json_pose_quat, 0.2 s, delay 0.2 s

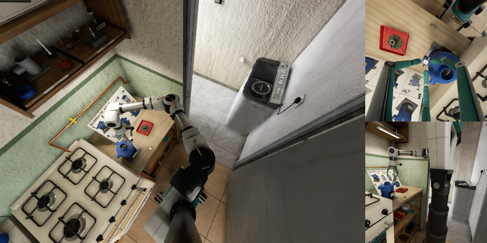R 571 -97 986, 0 0 -100, -11 99 0, 33, tips 0 -23 200, 20 11 200, -20 11 200. Base. Camera 18 -57 1986, 28 -36 -89, -78 -62 0
{"arm": {"position": [0.571, -0.097, 0.986], "rotation": [0.000, -0.056, 0.998, 0.002], "gripper": 0.033, "thumb": [0.000, -0.023, 0.200], "index": [0.020, 0.011, 0.200], "middle": [-0.020, 0.011, 0.200]}, "base": [0.000, 0.000, 0.000]}

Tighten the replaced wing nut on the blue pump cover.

{"arm": {"position": [0.572, -0.097, 0.986], "rotation": [-0.001, -0.528, 0.850, 0.002], "thumb": [0.000, -0.022, 0.199], "index": [0.020, 0.012, 0.199], "middle": [-0.020, 0.011, 0.199]}}
